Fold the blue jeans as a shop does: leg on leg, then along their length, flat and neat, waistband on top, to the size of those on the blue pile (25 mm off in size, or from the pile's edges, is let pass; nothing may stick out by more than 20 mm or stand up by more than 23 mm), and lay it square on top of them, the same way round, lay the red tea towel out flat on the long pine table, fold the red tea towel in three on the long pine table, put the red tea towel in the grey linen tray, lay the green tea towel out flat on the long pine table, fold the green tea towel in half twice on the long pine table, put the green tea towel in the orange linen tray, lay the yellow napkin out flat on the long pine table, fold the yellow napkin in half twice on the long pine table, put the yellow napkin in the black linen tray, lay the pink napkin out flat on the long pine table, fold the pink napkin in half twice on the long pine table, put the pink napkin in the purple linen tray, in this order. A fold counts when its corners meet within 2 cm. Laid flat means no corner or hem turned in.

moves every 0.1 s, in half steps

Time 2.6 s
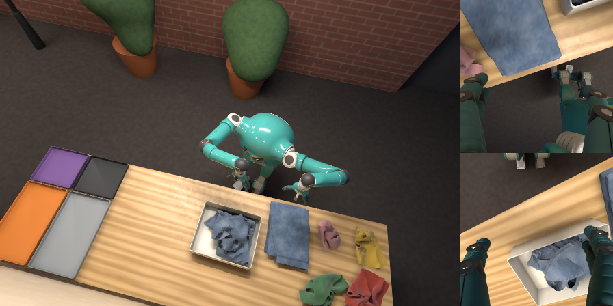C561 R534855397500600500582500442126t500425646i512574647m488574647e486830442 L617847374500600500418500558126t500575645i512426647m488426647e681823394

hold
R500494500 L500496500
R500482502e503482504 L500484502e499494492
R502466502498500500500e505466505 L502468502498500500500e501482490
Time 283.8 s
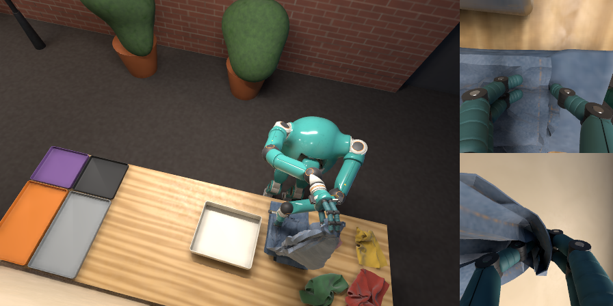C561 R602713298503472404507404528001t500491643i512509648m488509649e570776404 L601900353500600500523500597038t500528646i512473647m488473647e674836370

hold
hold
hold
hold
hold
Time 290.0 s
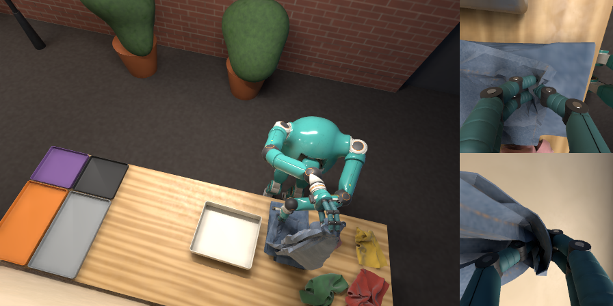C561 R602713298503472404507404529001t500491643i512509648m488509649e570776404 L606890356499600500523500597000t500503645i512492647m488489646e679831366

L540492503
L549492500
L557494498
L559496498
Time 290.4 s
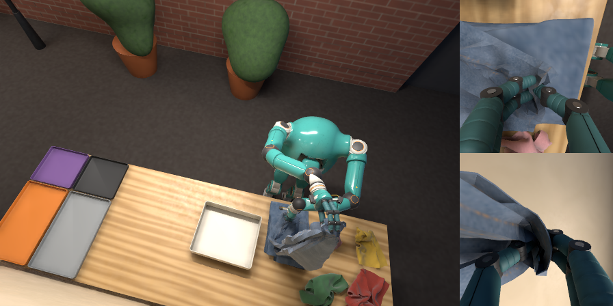C561 R602713298503472404507404529001t500491643i512509648m488509649e570776404 L617889356499600500522500597000t500503645i512492647m488489646e690831362

L551498498
L536500495
L519508495
L507520494
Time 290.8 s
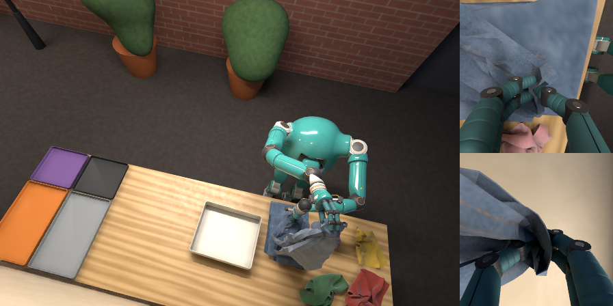C561 R602713298503472404507404529001t500491643i512509648m488509649e570776404 L624890355499600501522500597000t500503645i512492647m488489646e699831360

L499532494
L495538495
L497532495
L497522495
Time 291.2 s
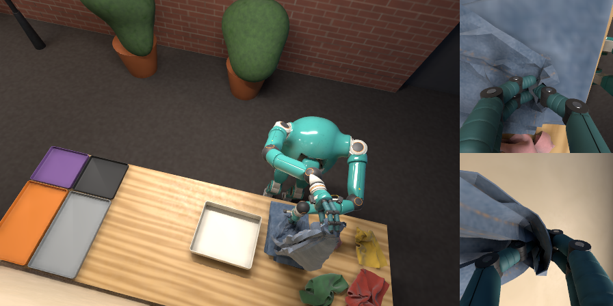C561 R602713298503472404507404528001t500491643i512509648m488509649e570776404 L623897353500600501522499597000t500503645i512492647m488489646e698835361

L497510497
hold
hold
hold
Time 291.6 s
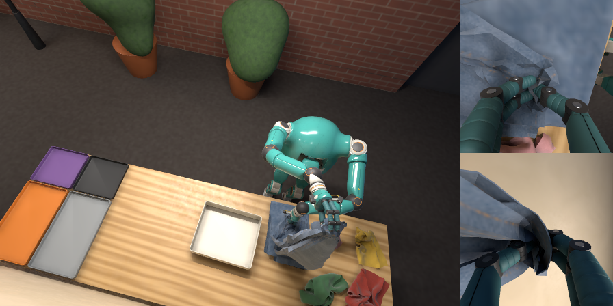C561 R602713298503472404507404529001t500491643i512509648m488509649e570776404 L623897353500600501522499597000t500503645i512492647m488489646e697835361

hold
hold
hold
hold
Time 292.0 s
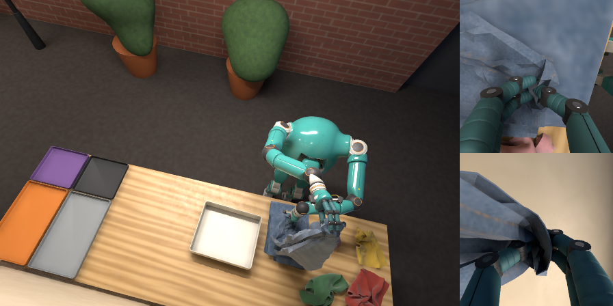C561 R602713298503472404507404529001t500491643i512509648m488509649e570776404 L623897353500600501522499597000t500503645i512492647m488489646e697835361

hold
hold
hold
hold
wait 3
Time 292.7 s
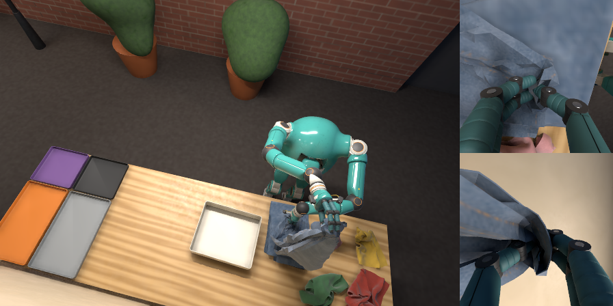C561 R602713298503472404507404529001t500491643i512509648m488509649e570776404 L623897353500600501522499597000t500503645i512492647m488489646e697835361

hold
hold
hold
hold
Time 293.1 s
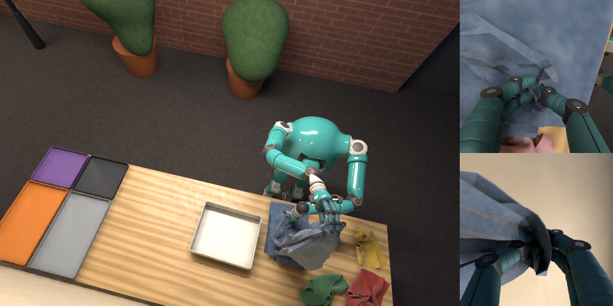C561 R602713298503472404507404529001t500491643i512509648m488509649e570776404 L623897353500600501522499597000t500503645i512492647m488489646e697835361

hold
hold
hold
hold
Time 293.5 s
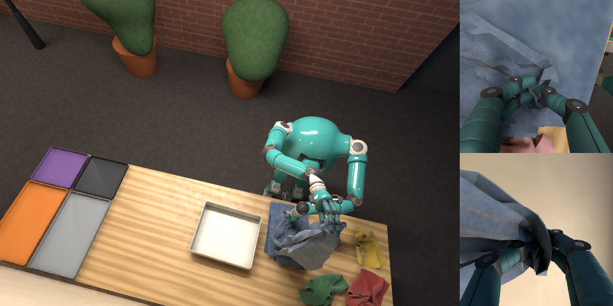C561 R602713298503472404507404529001t500491643i512509648m488509649e570776404 L623897353500600501522499597000t500503645i512492647m488489646e697835361

L500490500
L502478500
L502462500
L502452501
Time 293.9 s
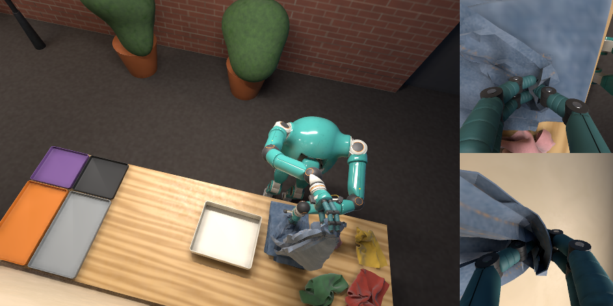C561 R602713298503472404507404529001t500491643i512509648m488509649e570776404 L623893353500600501522500597000t500503645i512492647m488489646e698833361

L504442501
L508440500
L510446500
L510454500
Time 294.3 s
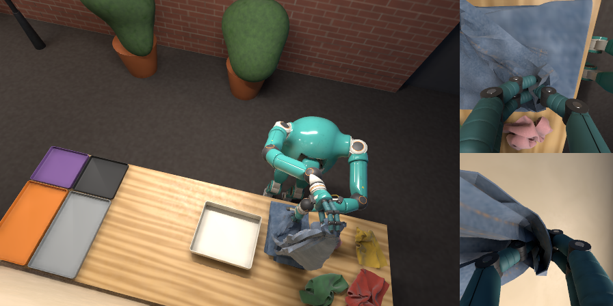C561 R602713298503472404507404529001t500491643i512509648m488509649e570776404 L624881353499600500523500597000t500503645i512492647m488489646e699826360

L512464499
L516472500e512492497
L529480501
L546486503
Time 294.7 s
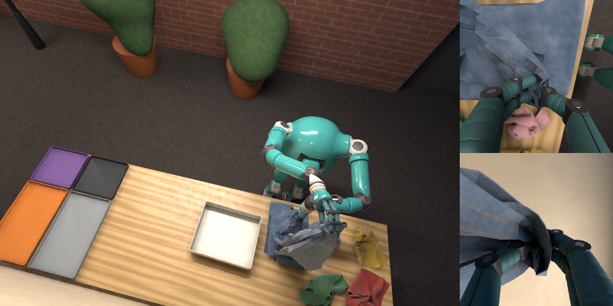C561 R602713298503472404507404528001t500491643i512509648m488509649e570776404 L628874353500600501522500597000t500503645i512492647m488489646e703824359

L561490504
L567494504
L559496506
L547498505
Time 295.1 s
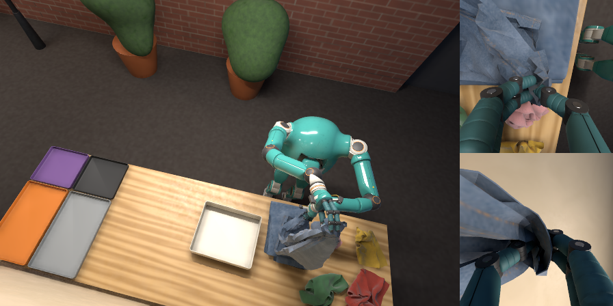C561 R602713298503472404507404529001t500491643i512509648m488509649e570776404 L642873354499600500522500597000t500503645i512492647m488489646e716824358

L525508502
L508522500
L499544496
L496560491
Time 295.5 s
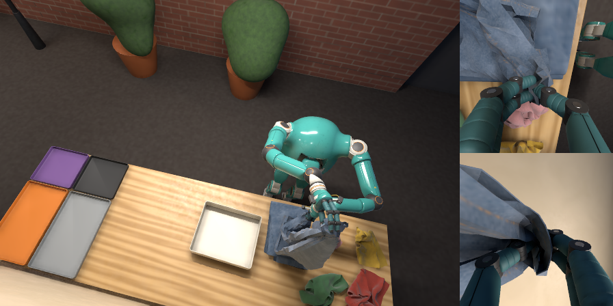C561 R602713298503472404507404529001t500491643i512509648m488509649e570776404 L645878354499600501523500597000t500503645i512492647m488489646e719826359

L498568490
L496562491
L494546493
L491530496
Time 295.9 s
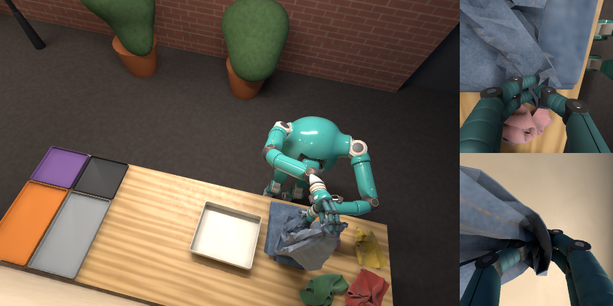C561 R602713298503472404507404528001t500491643i512509648m488509649e570776404 L644891351500600501522499597000t500503645i512492647m488489646e718833359

L477522499
L462520503
L450518506
L443514510
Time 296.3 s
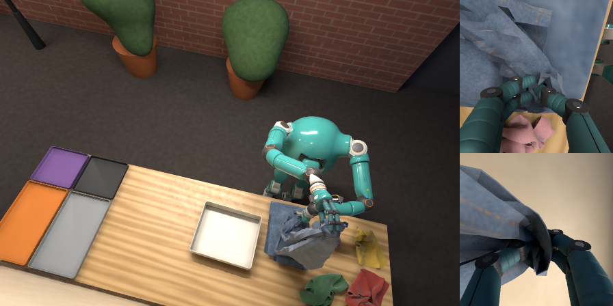C561 R602713298503472404507404528001t500491643i512509648m488509649e570776404 L636895352500600501523499597000t500503645i512492647m488489646e711836360

L441508512
L446504513498500500500
L459502510
L473500507
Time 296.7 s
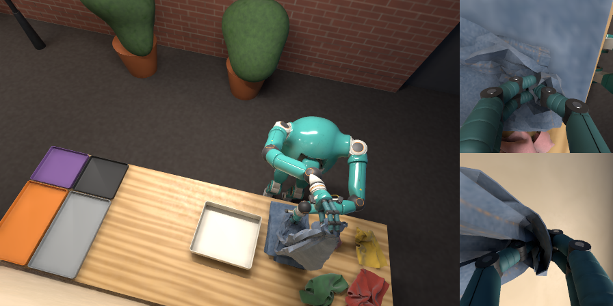C561 R602713298503472404507404528001t500491643i512509648m488509649e570776404 L625897354500600500523500597000t500503645i512492647m488489646e700836361

L486500503
hold
hold
hold
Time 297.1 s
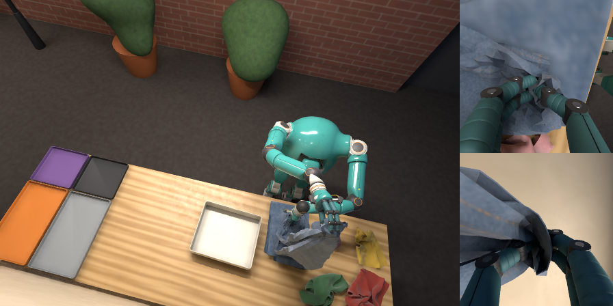C561 R602713298503472404507404529001t500491643i512509648m488509649e570776404 L623897354500600500522500597000t500503645i512492647m488489646e698836361

hold
hold
hold
hold
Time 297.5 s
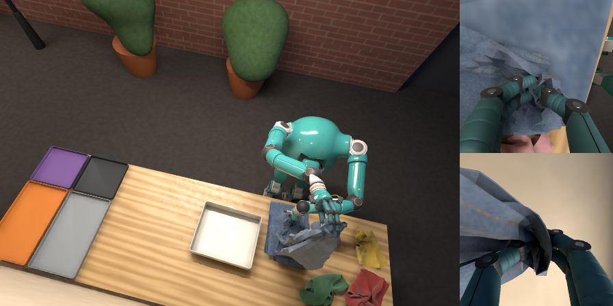C561 R602713298503472404507404529001t500491643i512509648m488509649e570776404 L623897354500600500522500597000t500503645i512492647m488489646e698836361

hold
hold
hold
hold
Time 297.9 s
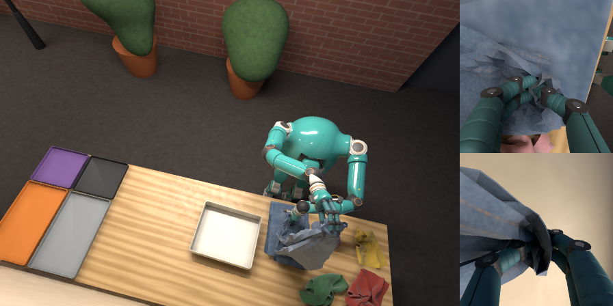C561 R602713298503472404507404529001t500491643i512509648m488509649e570776404 L623897354500600500523500597000t500503645i512492647m488489646e698836361

hold
hold
hold
Lt500480487i500516491m500516492
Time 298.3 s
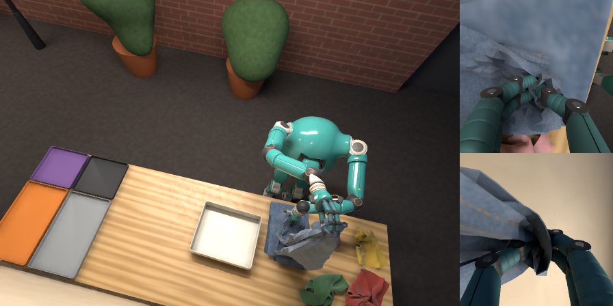C561 R602713298503472404507404529001t500491643i512509648m488509649e570776404 L623897354500600500522500597000t500503645i512492647m488489646e698836361

Lt500499496i500501497m500502498
Lt500520500i500485500m500487500
Lt500525501i500481501m500483501
Lt500526501i500480501m500482501
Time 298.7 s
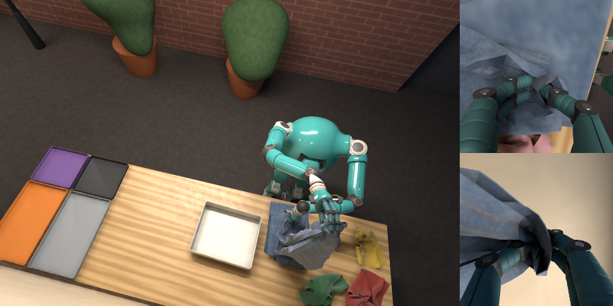C561 R602713298503472404507404529001t500491643i512509648m488509649e570776404 L623897354500600500523500597019t500517645i512482646m488481646e698836361

Lt500513500i500490500m500491500
Lt500504500
Lm500499500
Li500501500
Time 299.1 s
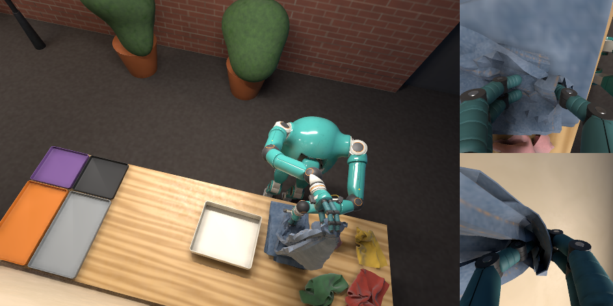C561 R602713298503472404507404529001t500491643i512509648m488509649e570776404 L623897354500600500523500597041t500530645i512472646m488472646e698836361

Lt500496500i500504500m500503500
Lt500493498i500506499m500506499
Li500506499
Lt500496499
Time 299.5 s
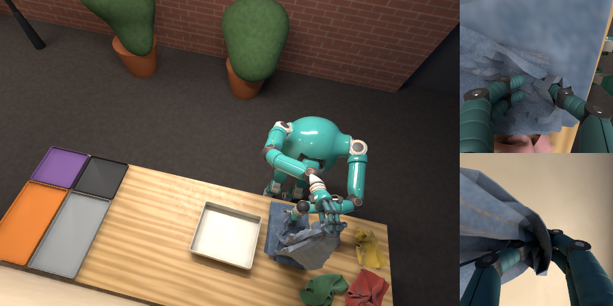C561 R602713298503472404507404529001t500491643i512509648m488509649e570776404 L623897354500600500523500597029t500523644i512478646m488477645e698836361

Lt500499500m500502500
Lt500501501i500500501m500500501
hold
Lt500502501
L500494500t500501501
L500484500
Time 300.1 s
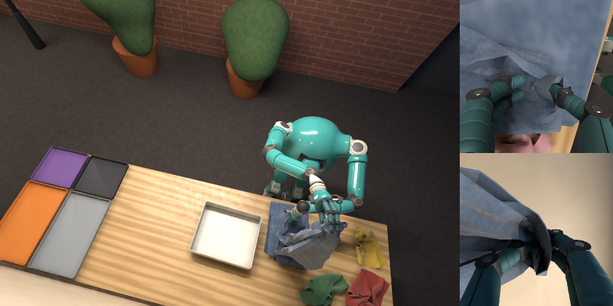C561 R602713298503472404507404528001t500491643i512509648m488509649e570776404 L623896354500600500523500597030t500525645i512478647m488477646e698836361

L500468502
L501454504
L502454501500496500500t500504500i500494500m500495500
L502464501501486504500
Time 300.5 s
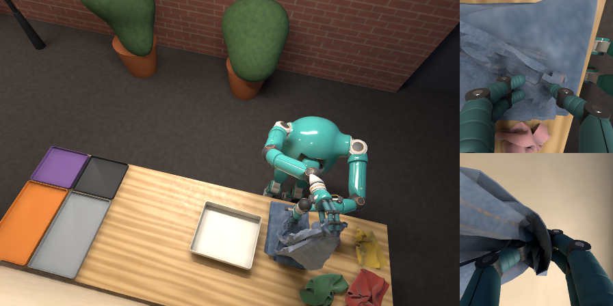C561 R602713298503472404507404529001t500491643i512509648m488509649e570776404 L623887355499600500520500598034t500527645i512475647m488475646e698832360

L502472501499478506500i500495500
L502474501499476506500
L504476499499474506500
L506480501499474506500
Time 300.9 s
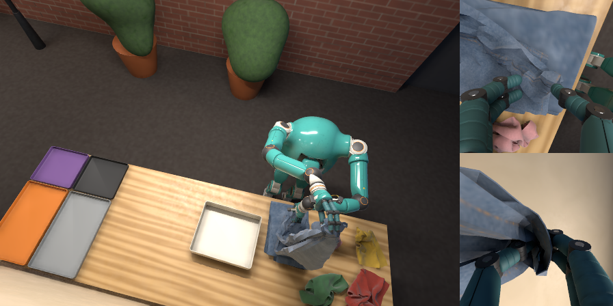C561 R602713298503472404507404529001t500491643i512509648m488509649e570776404 L624882355494600499501501600040t500529645i512472647m488473646e702830360

L506484501499474506500
L506484499498472507500
L508484498498472507500e518506500
L510486498500474508500e520506499
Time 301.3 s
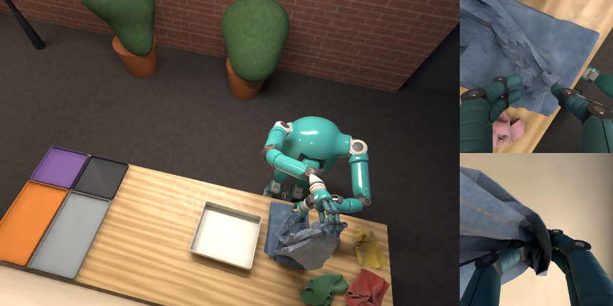C561 R602713298503472404507404529001t500491643i512509648m488509649e570776404 L626878354489599496481502598040t500529645i512472647m488473646e705830359

L511488495500474508500e522502499
L511490495499474506500
L512492497499474506500
L512492497498474507500
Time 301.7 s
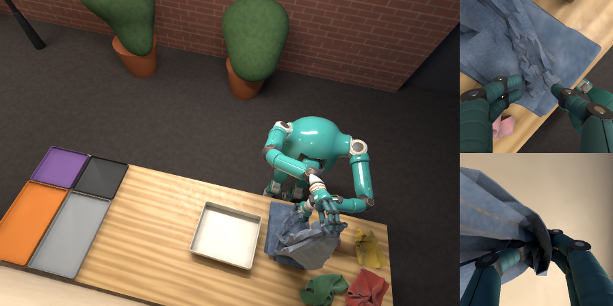C561 R602713298503472404507404529001t500491643i512509648m488509649e570776404 L628876353485599493462501592040t500529645i512472647m488473646e710830359

L512496497498476507500
L512498497499478506500
L509500496501484504500
L505500497500490502500
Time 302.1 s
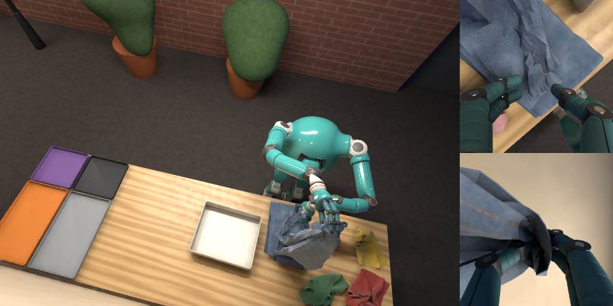C561 R602713298503472404507404529001t500491643i512509648m488509649e570776404 L630876352482598490449499586040t500529645i512472647m488473646e714831359

L503498497499494502500
L502498500
hold
hold
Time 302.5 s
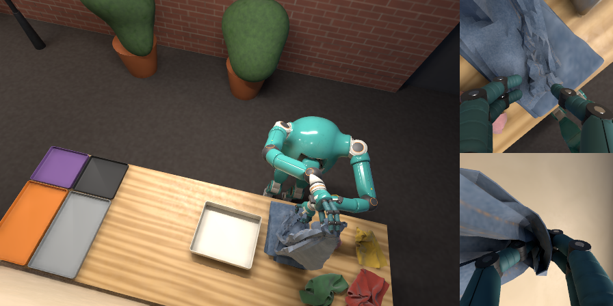C561 R602713298503472404507404529001t500491643i512509648m488509649e570776404 L630876352482598489447500585040t500529645i512472647m488473646e715831359

hold
hold
hold
hold
hold
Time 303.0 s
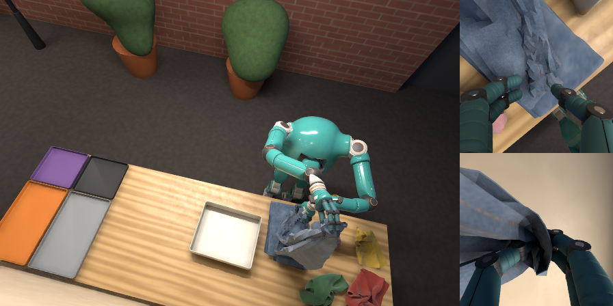C561 R602713298503472404507404529001t500491643i512509648m488509649e570776404 L630876352482598489447500585040t500529645i512472647m488473646e715831359

hold
hold
hold
L500500502502496500500t500496500i500504500m500504500
L500500502501492498500t500490500i500505500m500510500
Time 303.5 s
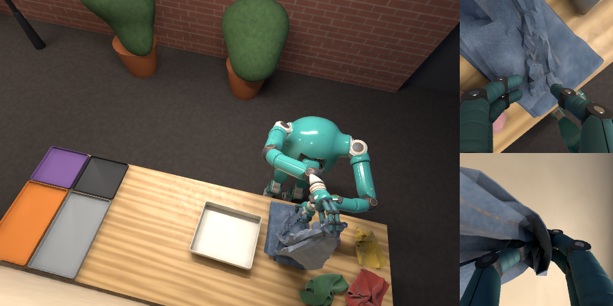C561 R602713298503472404507404529001t500491643i512509648m488509649e570776404 L630876352482598490446499584036t500527645i512474647m488474646e715831359

L502502501501488498500t500495500i500505500m500504500
L505502503503484497500t500495500i500505500m500504500
L505502505505480497500t500497500i500505500m500503500
L505502505505478497500t500499500i500501500m500500501
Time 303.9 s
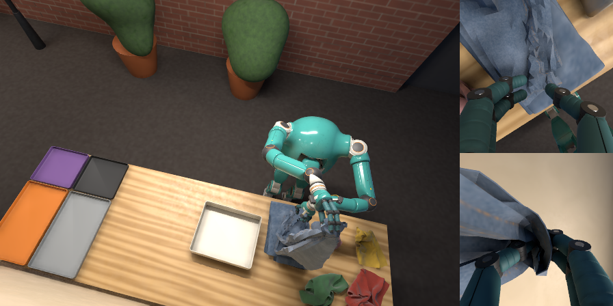C561 R602713298503472404507404529001t500491643i512509648m488509649e570776404 L631876353486599490435498576024t500520645i512480647m488480646e713831359

L505504505505476497500t500494498i500504499m500504499
L503508503505476497500t500499500i500502500m500502500
L503510503505476495500t500495499i500504499m500504499
L503510505505476495500t500492497i500507498m500507498
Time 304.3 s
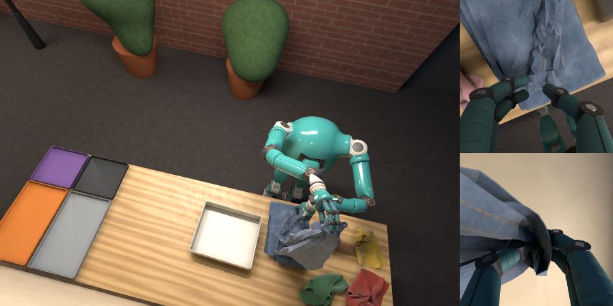C561 R602713298503472404507404528001t500491643i512509648m488509649e570776404 L632878354491599492423498563017t500517645i512482646m488483646e712831359

L503510503505474497500t500501501i500500501m500500501
L504512501505476497500i500498501m500498501
L502514501505476497500t500506502i500497501
L503514503505476497500
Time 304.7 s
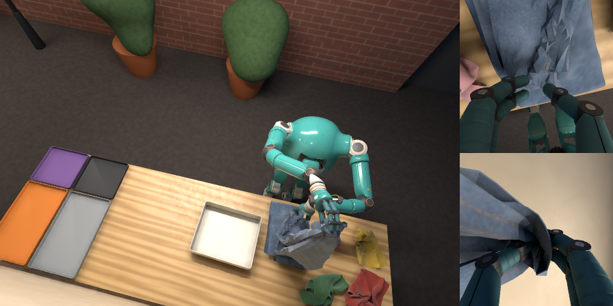C561 R602713298503472404507404528001t500491643i512509648m488509649e570776404 L633881354494600495412497548019t500518645i512482646m488483647e710833359

L502516501505476495500
L500520500505476495500
L500520500505476497500
L500522502505476497500
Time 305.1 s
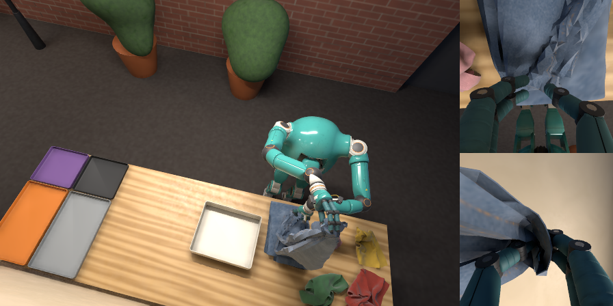C561 R602713298503472404507404528001t500491643i512509648m488509649e570776404 L633885354498600498405499531020t500519645i512482646m488482647e708835360

L500528502505482497500
L502536501503488497500
L503544503500494500500
L503548503
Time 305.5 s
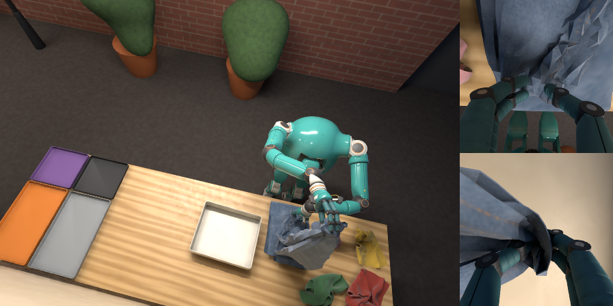C561 R602713298503472404507404528001t500491643i512509648m488509649e570776404 L634894355500600500403500523020t500519645i512482646m488482647e708839361

L502540501500500500500
L500528500
L500516500
hold
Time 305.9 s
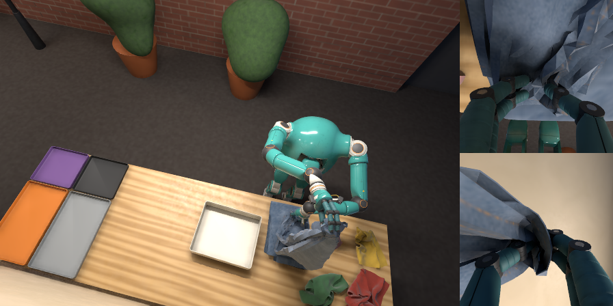C561 R602713298503472404507404529001t500491643i512509648m488509649e570776404 L634899355500600500403500523020t500519645i512482646m488482647e708842361

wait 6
Li500499501
hold
L500502502
hold
hold
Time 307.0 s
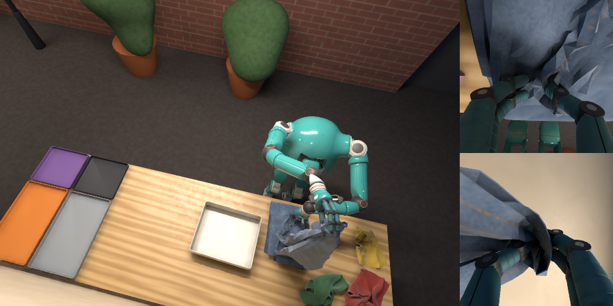C561 R602713298503472404507404529001t500491643i512509648m488509649e570776404 L634899355500600500403500523020t500519645i512482647m488482647e708843361

L500502500
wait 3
Li500500499
hold
hold
L498502500t500508500i500491500m500490500
L496502501t500517500i500480500m500479499
L495502503t500524500i500468499m500468498
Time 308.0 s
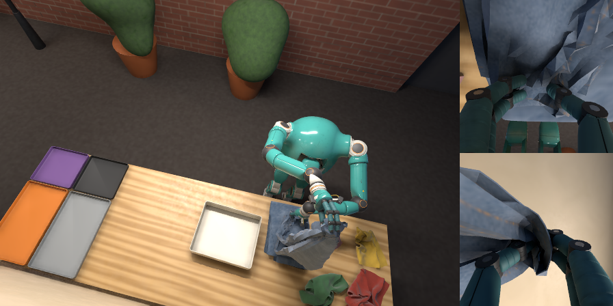C561 R602713298503472404507404529001t500491643i512509648m488509649e570776404 L633900355500600500403500523033t500526645i512475646m488476646e708843362

L494500501t500530499i500461496m500460496
L494500501t500534498i500456494m500465497
L494500501t500533496i500466494m500482500
L494502501t500527495i500488499m500497502
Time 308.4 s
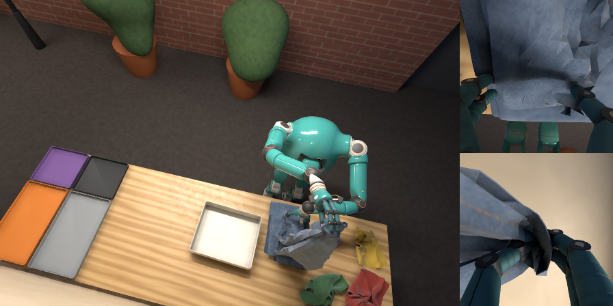C561 R602713298503472404507404529001t500491643i512509648m488509649e570776404 L632900355500600500403500523114t500562644i512428642m488435644e707843362

L494502501t500517496i500508504
L494502501t500507498i500514505m500504502
L494502501t500498501i500512504
L495502503t500491504i500505502m500502501
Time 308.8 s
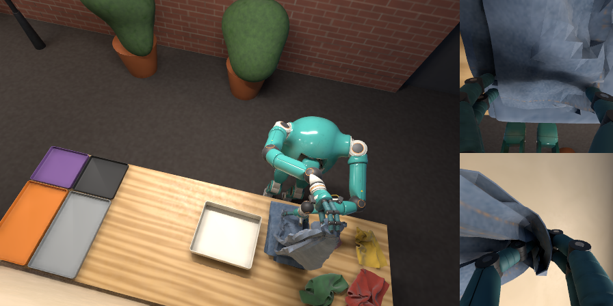C561 R602713298503472404507404529001t500491643i512509648m488509649e570776404 L631900355500600500403500523122t500577641i512436646m488438647e705843362

L495502503t500482506i500506502m500506501
L496502501t500474505i500511502m500512501
L498502500t500468502i500518502m500519501
L502504500t500473501i500517502m500517501
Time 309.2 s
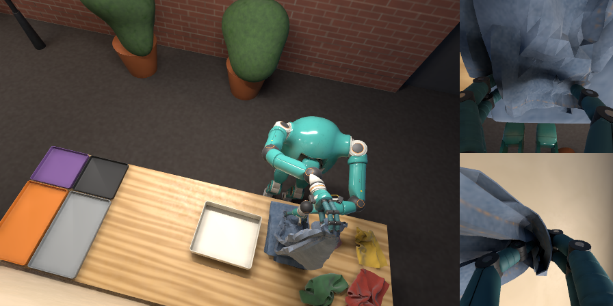C561 R602713298503472404507404529001t500491643i512509648m488509649e570776404 L630900356499600500403499523089t500553647i512447648m488449648e705843362

Lt500484499i500510500m500510500
Lt500496499i500504499m500502499
L504504501t500500499i500501498
Li500501498m500500499
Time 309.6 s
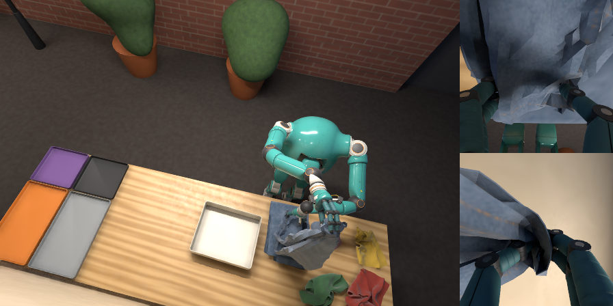C561 R602713298503472404507404528001t500491643i512509648m488509649e570776404 L630901356499600500403499523068t500542646i512455648m488458647e705843362

Lt500497499i500505499m500504499
hold
hold
Lm500503500
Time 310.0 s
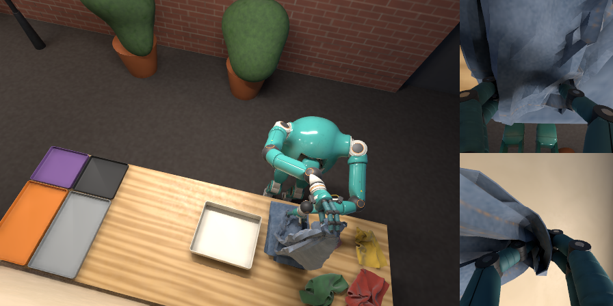C561 R602713298503472404507404529001t500491643i512509648m488509649e570776404 L630901356499600500403499523063t500540645i512459647m488462647e705843362

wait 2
L500502500
hold
Lt500499500
hold
L502494500496500501500
L501484498492500500500
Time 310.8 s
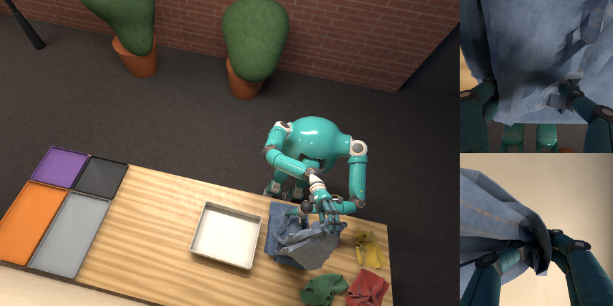C561 R602713298503472404507404528001t500491643i512509648m488509649e570776404 L630900356499600499403499523062t500540645i512459647m488463647e705843362

L501466494486500501500
L500446492481498505500
L500434490479498505500
L500430490476500504500t500508500i500494500m500491500
